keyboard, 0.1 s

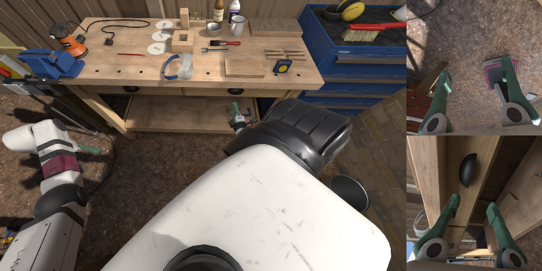R 175 633 483, -13 12 98, 2 99 -12, 56. L -505 562 165, 0 100 0, 73 0 69, 100. Camera 1382, 0 90 44, 100 0 0

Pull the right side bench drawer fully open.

-
